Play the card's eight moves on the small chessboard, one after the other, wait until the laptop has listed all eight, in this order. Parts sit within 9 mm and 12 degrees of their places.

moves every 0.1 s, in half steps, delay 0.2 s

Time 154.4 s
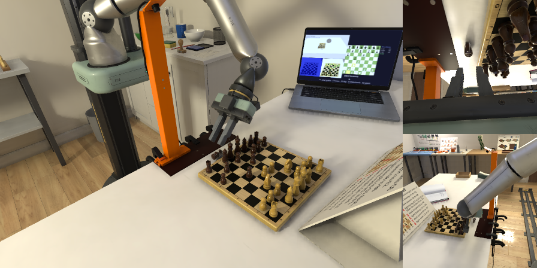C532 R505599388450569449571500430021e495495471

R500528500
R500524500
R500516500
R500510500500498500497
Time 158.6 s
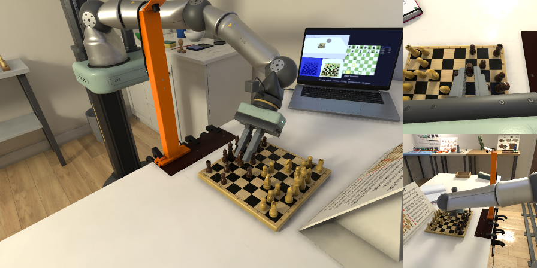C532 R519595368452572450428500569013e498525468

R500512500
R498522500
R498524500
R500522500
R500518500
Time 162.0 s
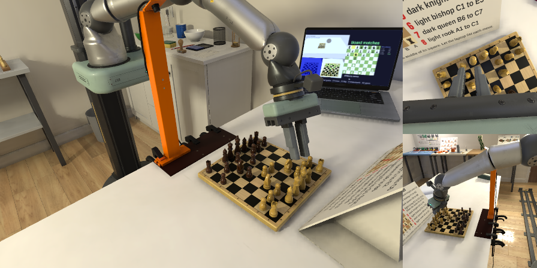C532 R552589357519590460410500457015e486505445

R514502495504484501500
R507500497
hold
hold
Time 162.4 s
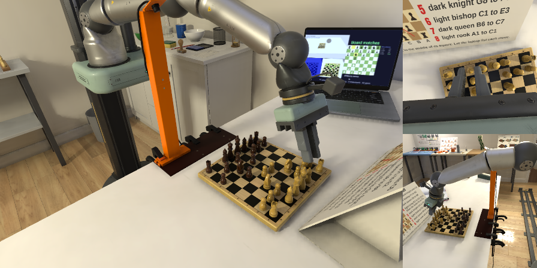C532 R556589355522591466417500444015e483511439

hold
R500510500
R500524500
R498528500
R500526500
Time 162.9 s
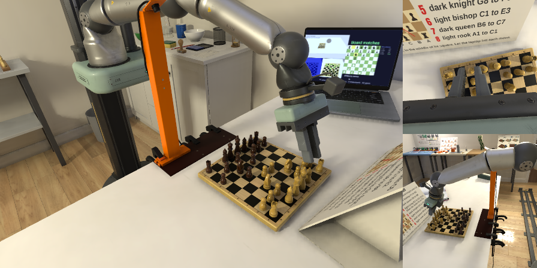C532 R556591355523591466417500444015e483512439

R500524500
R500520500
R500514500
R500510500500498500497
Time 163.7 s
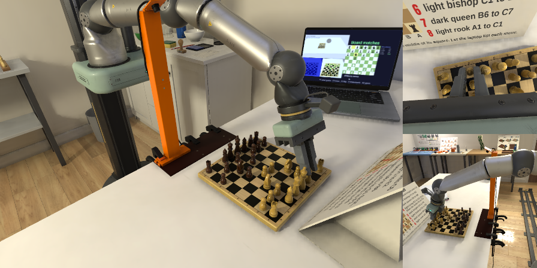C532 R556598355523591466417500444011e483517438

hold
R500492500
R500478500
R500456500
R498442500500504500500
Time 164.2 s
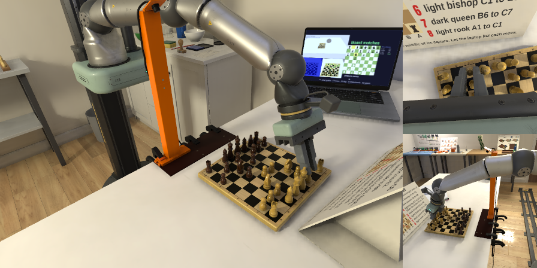C532 R556594355523591466417500444010e483515438

R496440501500510500500
R489452502500518500500
R482472500500526500500e513482522
R477490501500532500500
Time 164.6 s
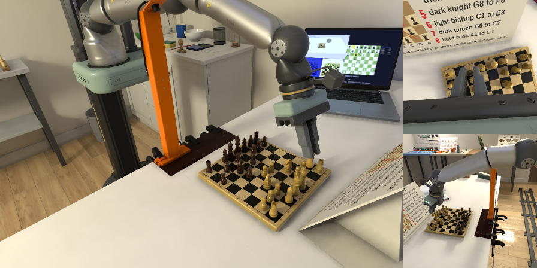C532 R554583355520591464412500453010e484506441

R477502501500536500500
R477508501500536502500
R479522501500534502500
R481536502500530500500
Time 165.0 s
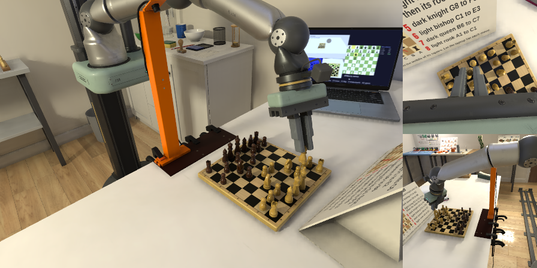C532 R549583355510591461403500475010e486506445

R485532501500522500500
R490524500500514500500
R496512501
hold
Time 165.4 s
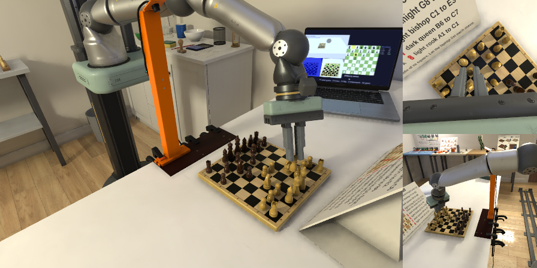C532 R546590356503591459400500493010e488511446

hold
R500510500
R500520500
R500524498
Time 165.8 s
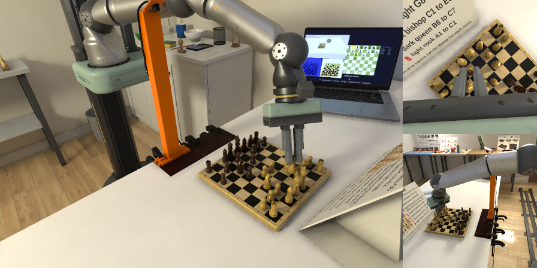C532 R546591356503591459400500493010e488512446

R502522499
R500520500
R500518500
R500512500
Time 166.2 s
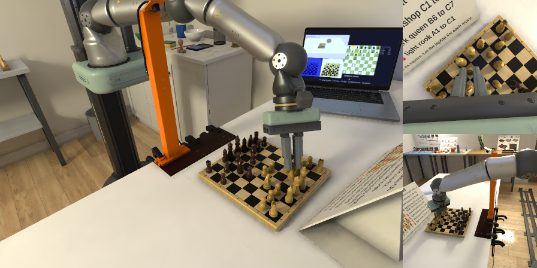C532 R546596356503591459400500493010e488516445

R500508500
R500506500
R500504500500500500504
hold
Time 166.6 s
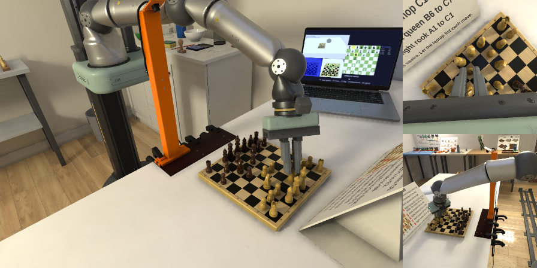C532 R546598356503591459400500493011e488517445

hold
hold
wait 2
R500488500
R500476502
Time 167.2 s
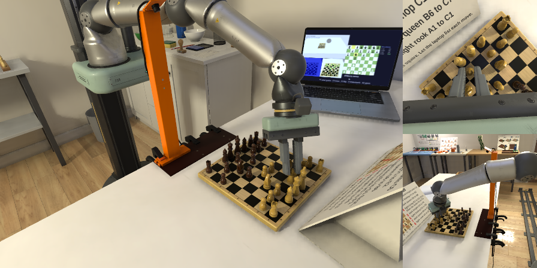C532 R546598356503591459400500493014e488517445

R492462506502502500500
R483456512502506500500
R465468529504514499500
R448484545508520500500
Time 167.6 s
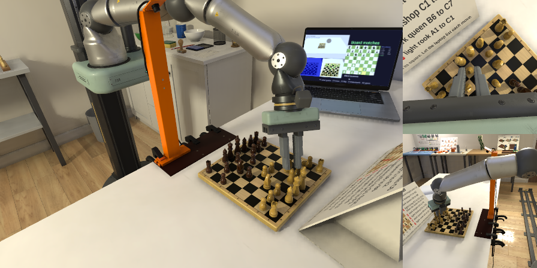C532 R545592356502592460400500494014e488509447

R433494556510526500500
R424500560510528500505
R422500562510528500500
R422500562511530498500e497448540
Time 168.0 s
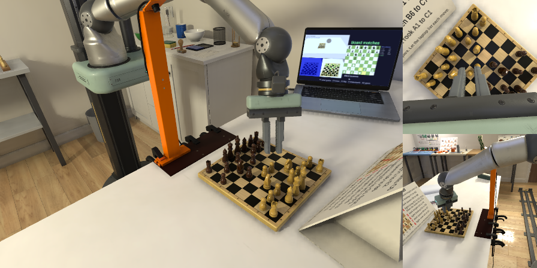C532 R532589367497594466401501511014e489494457

R434502554511526498500
R449506542508520500500
R468510523506512501500
R485510511502506500500
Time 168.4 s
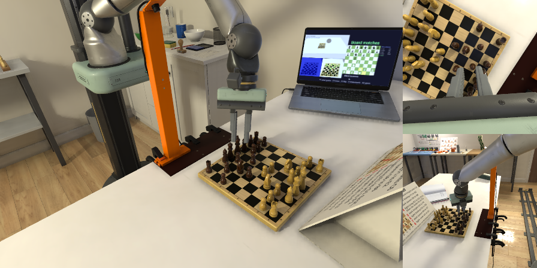C532 R517589380492596474405501530019e488484464

hold
hold
hold
R500510500
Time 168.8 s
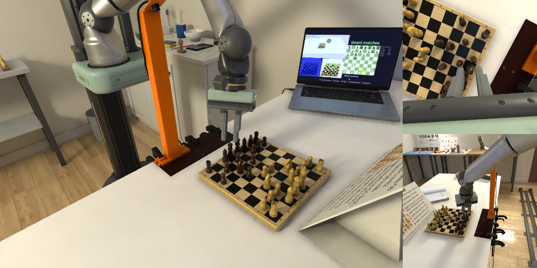C532 R513591382491596475406500534019e488484465

R500518500
R500520500
R500516500
R500510500
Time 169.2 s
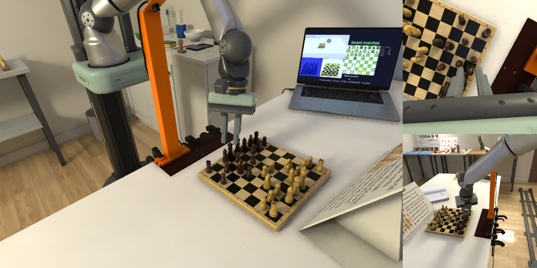C532 R513594382491597475406500534019e489485464

R500506500500500500497
R500504500
R500504500500500500497
hold
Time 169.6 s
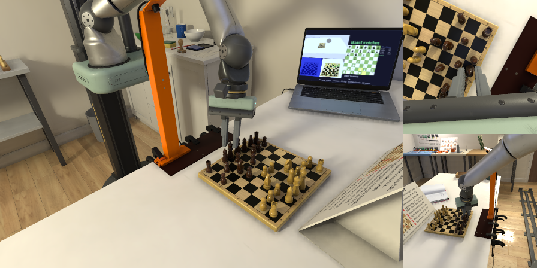C532 R513596382491596475406500534013e489486464

R500502500500500500497
hold
hold
R500490500
R500474500
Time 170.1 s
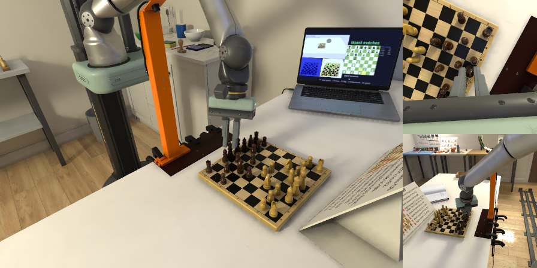C532 R513596382491596475406500534013e489487464

R500456500
R499444496
R499452485
R499472469
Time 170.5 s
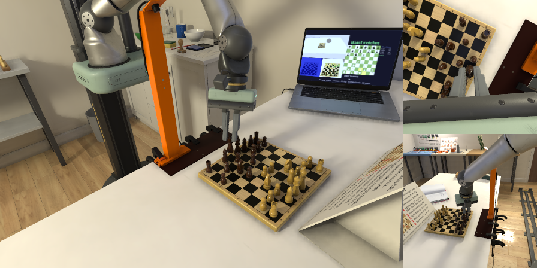C532 R513585381491596475406500534013e487481465

R499490442
R497504423
R498522430
R498536446
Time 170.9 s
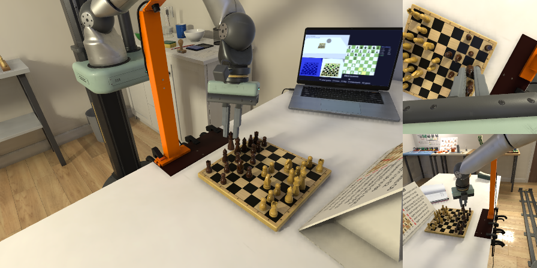C532 R513584370491596475406500534013e485485457

R501534469
R499524487
R500512498
hold
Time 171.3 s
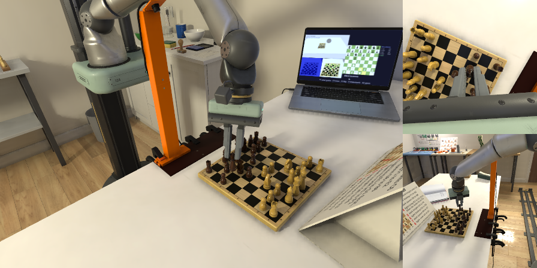C532 R513591362491597476406500534013e485493450

hold
hold
R500508500
R500516500
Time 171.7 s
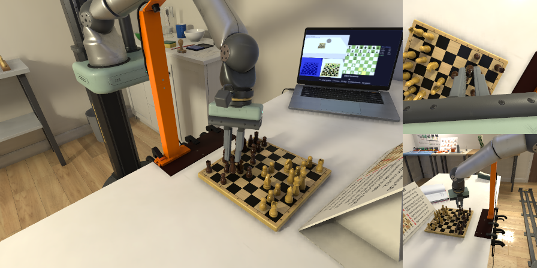C532 R513591362491596475406500534013e485493450

R500518500
R500516500
R500514500
R500510500
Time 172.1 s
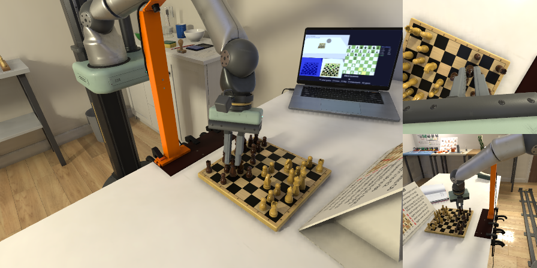C532 R513595362491596475406500534013e486495449

hold
R500502500500500500507
hold
hold
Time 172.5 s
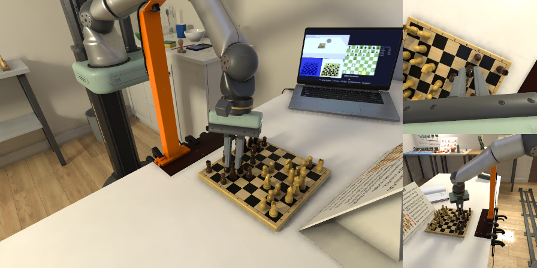C532 R513596362491596475406500534020e486496449

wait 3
R500488500
R502474500500498500500
R515452497498494500500
R533436491493490503500e505486515
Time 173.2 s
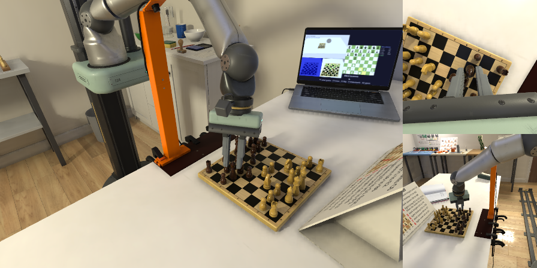C532 R513594362491596475406500534020e485494449

R557432483486482505500e510500519
R579446477483474504500e514518511
R590474474481472504500
R595506473479470503500
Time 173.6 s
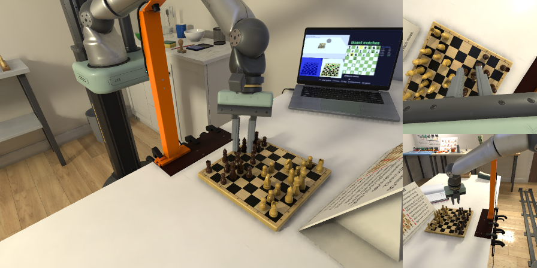C532 R523581359492594468403500523020e487494452

R591536472477470501500
R582550476480472499500
R560544481486480499500
R538530488490488500500
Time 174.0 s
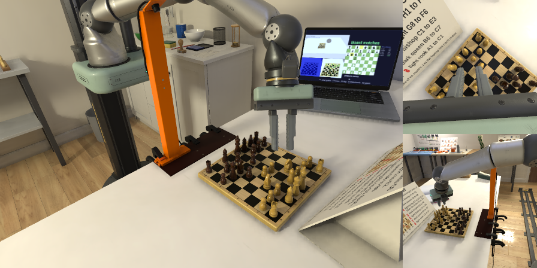C532 R543584354499588452400500501020e490510450

R518516494
hold
hold
hold
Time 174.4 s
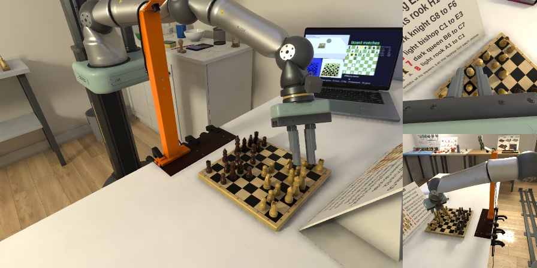C532 R550589352503585447400499493020e489517447

R500510500
R500520500
R498522500
R500516500
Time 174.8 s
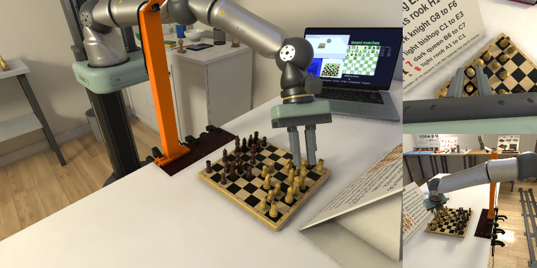C532 R550591352503585447400500493020e489518447

R500512500
R500508500500498500497
R500506500
R500504500500500500497
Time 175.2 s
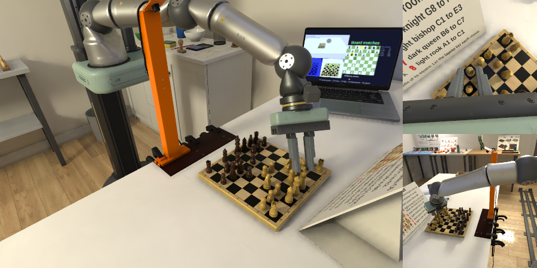C532 R550594352503585447400500493018e489520447

hold
R500500500500500500497
R500500500
hold
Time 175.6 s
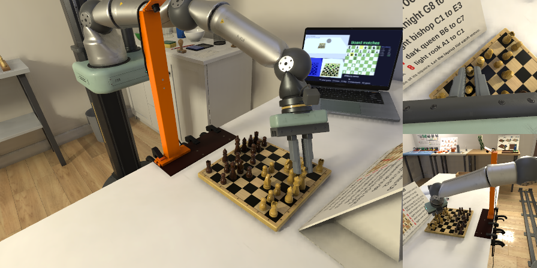C532 R550595352504585447400500493013e489520447

hold
R500492500
R502484500500498500500
R507478506500490500500
R512478511500482500500
R519484515500474500500
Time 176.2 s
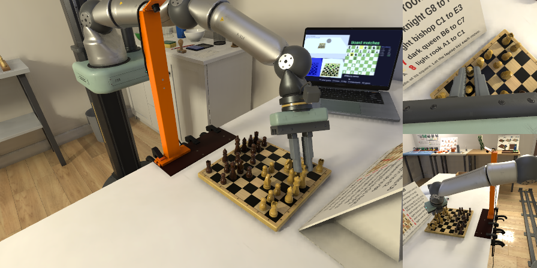C532 R551592352505585447401500489013e490517448

R524494520500468500500
R524500522500464500500
R524500522500464500500
R523500518500466500500
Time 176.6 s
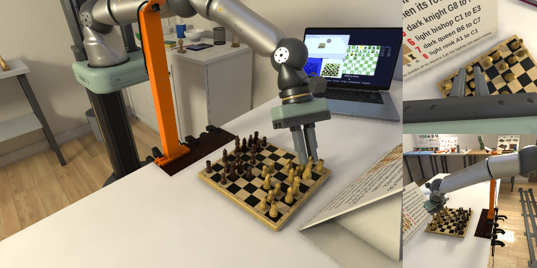C532 R556590356518585450406500466013e490509450

R521498517500470498500
R514498511500478498500
R509500506502486500500
R503502503
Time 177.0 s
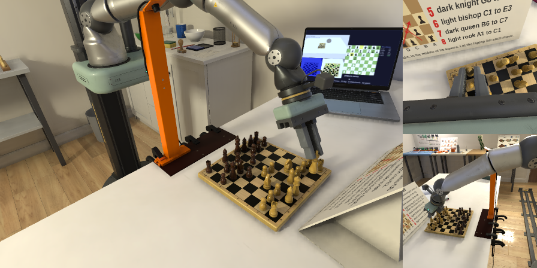C532 R560590360528585455415500447013e487504448

hold
hold
hold
R500510500
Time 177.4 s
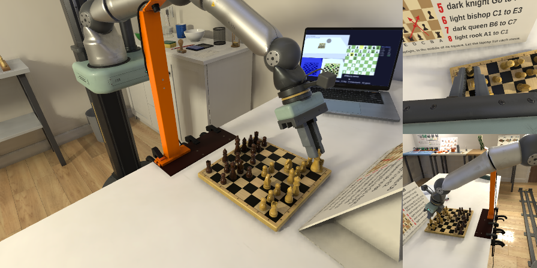C532 R560590360530585456417500444013e487504447

R500518500
R500520500
R500514500
R500510500
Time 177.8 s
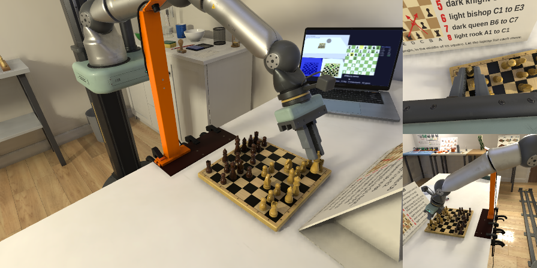C532 R560592360530585456417500444013e487506446

R500510500
hold
R500502500500500500507
hold
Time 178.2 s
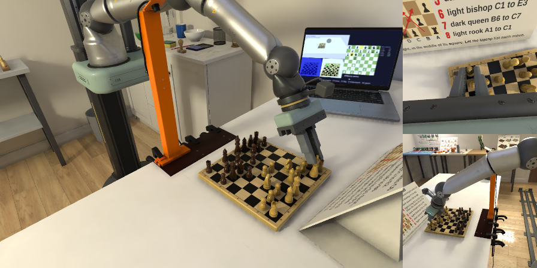C532 R560595360530585456417500444013e487507446

hold
hold
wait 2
R500490500
R502476500
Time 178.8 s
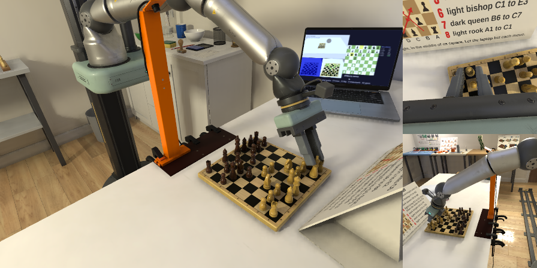C532 R560595360530585456417500444020e487507446

R507460506501496502500
R514452509503492503495
R520468511505490503500
R522492513507488506500
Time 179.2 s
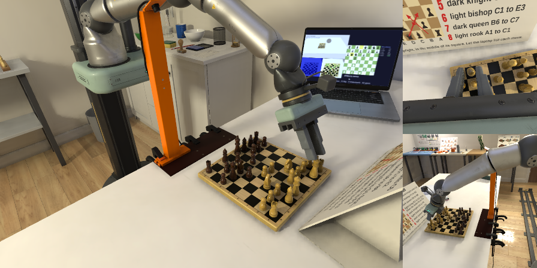C532 R561588361530586458418500442020e486503446

R518510510505490505500
R511514507504494501500
R505510503
hold
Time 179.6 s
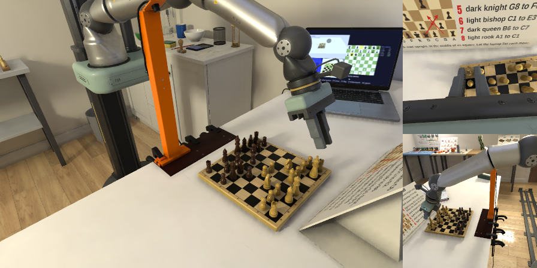C532 R566587363530588463423500436015e486507444

hold
hold
R500514500
R500528500
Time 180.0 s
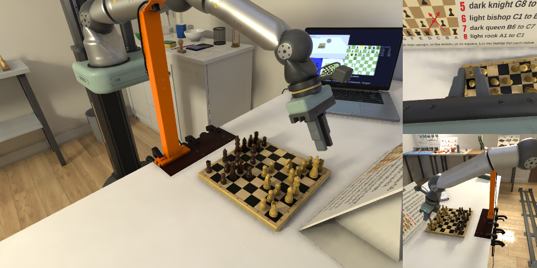C532 R566588364531588464423500436015e486507444

R500532500
R500528502
R500528502
R500524500
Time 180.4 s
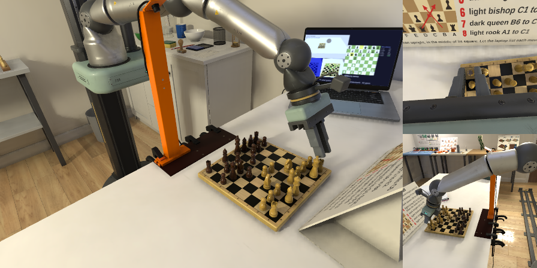C532 R566595364530588464423500436015e486511443

R500516498
R500512500500500502497
R498508500
R500504500500500500497
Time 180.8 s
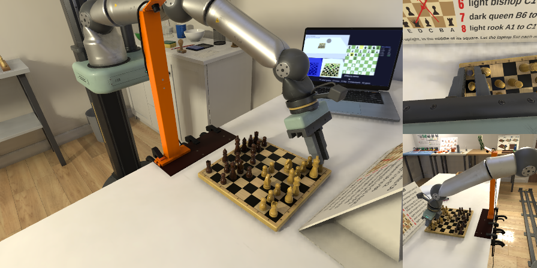C532 R566598364530588464423500436012e486515443

hold
hold
hold
R500490500
R500476500
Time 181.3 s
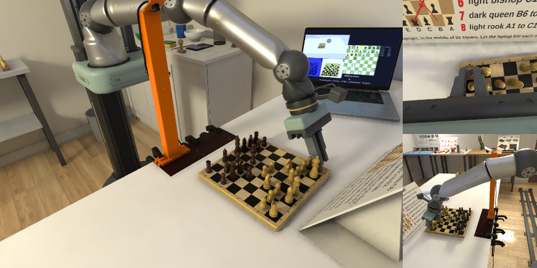C532 R566598364530588464423500436011e486515443

R500452500
R500436500
R497434497
R491444494
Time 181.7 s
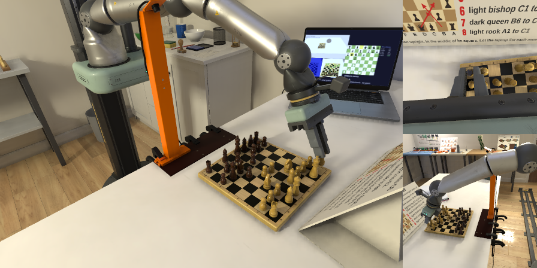C532 R566589364530588464423500436011e486508444

R480462481e491472502
R466482471
R461500466
R462512469
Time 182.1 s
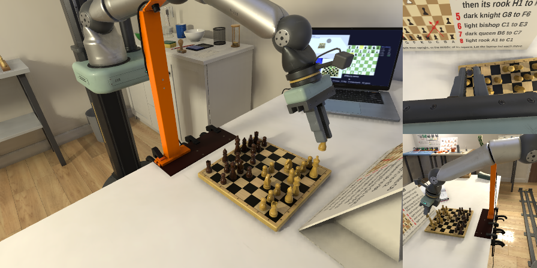C532 R560580359530588464423500436011e484501443

R474532480
R488544491
R495540495
R500526498
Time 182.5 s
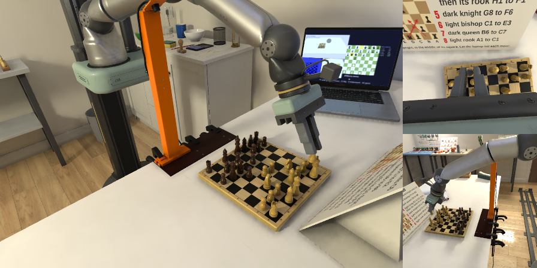C532 R555586355530588464423500436011e482503440

R500514502
hold
hold
hold
